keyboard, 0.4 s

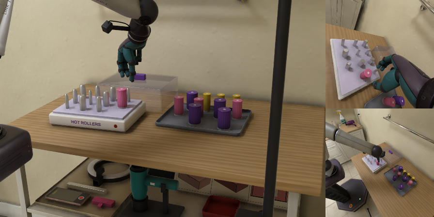R -114 335 1249, 0 100 1, -42 -1 91, 42, tips 15 18 124, 24 75 125, 6 75 125, -10 40 66, -21 39 59. Base. Camera 488, -1 34 94, 100 2 0

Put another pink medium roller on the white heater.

> d71 f3 w18 e4 x1
